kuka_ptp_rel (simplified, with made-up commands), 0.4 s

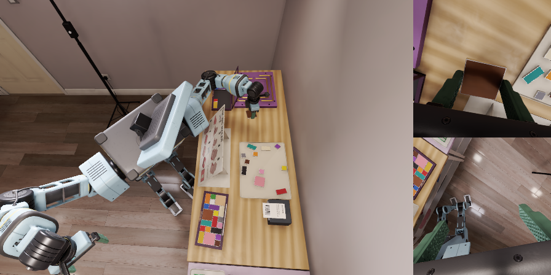R joints 25 134 31 89 138 -111 21, 358 -398 530, 0 0 -100, 0 -100 0, 110. L joints -40 56 79 116 82 -104 45, 208 617 157, 0 0 -100, 80 -60 0, 58. Torso joints 412. Base. Camera 690 -109 1310, -41 30 -86, 69 72 -7

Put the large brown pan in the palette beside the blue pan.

R: PTP_REL {A1 0.19, A2 0.10, A3 0.09, A4 -0.28, A5 0.07, A6 -0.25, A7 -0.08}
L: PTP_REL {A1 -9.22, A2 -11.49, A3 13.94, A4 1.74, A5 5.28, A6 -2.69, A7 -14.01}
L: GRIP(53.6)
SET_torso({t1 -1.6})
